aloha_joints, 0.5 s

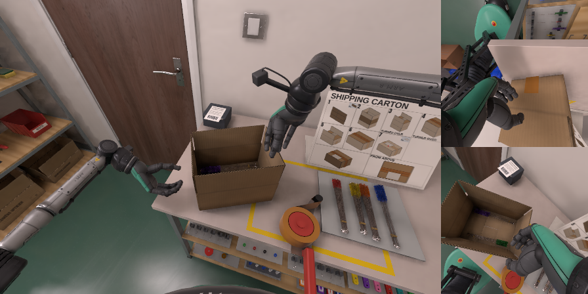R joints 98 53 -100 110 -93 74 -113, 429 -138 1069, -44 19 -88, 88 -8 -46, 30, tips 15 24 124, 21 69 125, 4 69 125, -13 69 121, -27 71 110. L joints 24 37 -28 75 -79 88 -56, 442 142 928, 16 -99 -3, 54 6 84, 36, tips 15 -21 124, 21 -72 125, 4 -72 125, -12 -73 122, -28 -74 109. Torso joints 375. Base. Head 0 45. Camera 90 -1 1434, 69 0 -72, 0 -100 0
[0.422, 0.644, -0.484, 1.308, -1.387, 1.540, -0.979, 0.38, 0.015, -0.021, 0.124, 0.021, -0.072, 0.125, 0.004, -0.072, 0.125, -0.012, -0.073, 0.122, -0.028, -0.074, 0.109, 1.718, 0.918, -1.753, 1.912, -1.625, 1.284, -1.972, 0.31, 0.015, 0.024, 0.124, 0.021, 0.069, 0.125, 0.004, 0.069, 0.125, -0.013, 0.069, 0.121, -0.027, 0.071, 0.110, 0.375, 0.000, 0.000, 0.000, 0.000, 0.786]

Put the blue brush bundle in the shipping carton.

[0.421, 0.645, -0.484, 1.310, -1.387, 1.540, -0.977, 0.37, 0.015, -0.021, 0.124, 0.021, -0.072, 0.125, 0.004, -0.072, 0.125, -0.012, -0.073, 0.122, -0.028, -0.074, 0.109, 1.750, 1.125, -1.789, 2.052, -1.777, 1.379, -1.708, 0.31, 0.015, 0.024, 0.124, 0.021, 0.069, 0.126, 0.004, 0.068, 0.125, -0.013, 0.069, 0.121, -0.027, 0.071, 0.110, 0.375, 0.000, 0.000, 0.000, -0.001, 0.785]
